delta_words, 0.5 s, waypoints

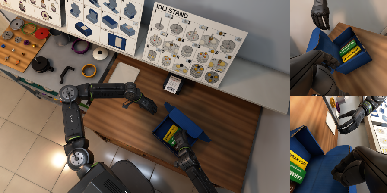R 197 1130 209, 38 83 41, -57 -13 81, 0, tips 12 38 103, 18 42 105, 3 40 104, -11 42 102, -24 44 92. L 11 1149 362, 6 100 6, -88 2 48, 70, tips 13 2 104, 18 -80 106, 3 -81 105, -11 -81 103, -23 -81 89. Base. Camera 2122, 0 93 36, 100 0 0

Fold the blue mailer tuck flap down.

R right 20 up 23 near 54 tipnear 2 cw 4 tipleft 5t501496501i499504500m499506501r500506500l501505500 L right 2 down 1 away 15 close 1t500500500i500500500m500500500r500500500l500500500 B500500500
